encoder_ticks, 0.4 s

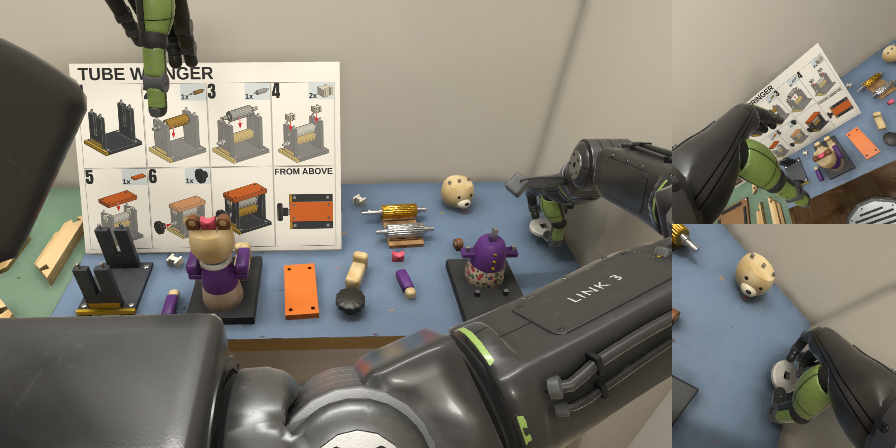R joints -47 112 22 74 110 -31 -9, 523 -577 20, 1 -15 -99, 100 2 0, 24, tips 16 20 107, 17 73 107, 7 44 64, -10 41 58, -22 41 52. L joints 137 7 -78 89 100 -103 85, 356 -63 361, 0 0 -100, -100 0 0, 96, tips 15 12 123, 21 -106 124, 4 -106 125, -13 -107 122, -28 -104 102. Torso joints 284. Camera -109 -205 546, 78 -3 -62, -4 -100 0
1517,3323,2293,2893,3302,1695,1940,24,16,20,107,17,73,107,7,44,64,-10,41,58,-22,41,52,3601,2124,1159,3066,3181,877,3014,96,15,12,123,21,-106,124,4,-106,125,-13,-107,122,-28,-104,102,284

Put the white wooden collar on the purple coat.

1550,3320,2291,2896,3297,1665,1940,8,16,23,106,18,69,106,7,44,64,-10,41,58,-21,41,53,3601,2124,1159,3066,3181,877,3014,96,15,12,123,21,-106,124,4,-106,125,-13,-107,122,-28,-104,102,284
